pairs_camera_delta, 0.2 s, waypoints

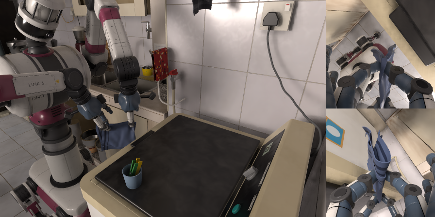R -216 66 792, 34 67 66, -30 -59 75, 0, tips 0 -11 146, 23 77 145, 0 6 148, -23 77 146. L -124 52 809, -3 78 63, 13 63 -77, 0, tips 0 11 144, 23 -80 144, 0 -5 146, -23 -78 145. Camera 459, -3 -89 -46

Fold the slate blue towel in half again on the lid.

R: position x=+0 y=+0 z=+0 rotation rx=+0.0 ry=+0.0 rz=+0.0 grip=+1 thumb thumb_x=+0 thumb_y=+18 thumb_z=-9 index index_x=+0 index_y=+0 index_z=+0 middle middle_x=+0 middle_y=-28 middle_z=-16 ring ring_x=+0 ring_y=+1 ring_z=+0 | L: position x=+0 y=+0 z=+0 thumb thumb_x=+0 thumb_y=-32 thumb_z=-19 index index_x=+0 index_y=+0 index_z=+0 middle middle_x=+0 middle_y=+43 middle_z=-36 ring ring_x=+0 ring_y=+0 ring_z=+0
